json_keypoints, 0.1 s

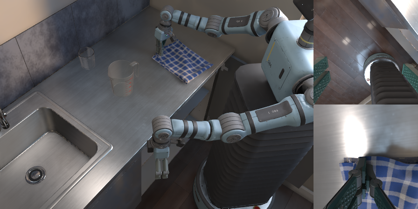R 451 -485 937, 11 7 -99, -81 -57 -13, 0. L 552 212 1014, 0 0 -100, 0 -100 0, 120. Camera 675 782 2090, -11 -61 -78, -99 12 4
{"right": {"points": [438.4, -493.4, 1056.1, 459.3, -478.9, 938.4, 443.1, -490.2, 935.9]}, "left": {"points": [552.3, 211.8, 1133.7, 552.2, 141.9, 1013.6, 552.3, 281.9, 1013.8]}}

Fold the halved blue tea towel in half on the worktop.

{"right": {"points": [439.5, -491.7, 1069.0, 474.6, -467.8, 953.3, 429.1, -499.7, 946.4]}, "left": {"points": [552.3, 211.8, 1133.7, 552.2, 141.9, 1013.7, 552.4, 281.9, 1013.7]}}
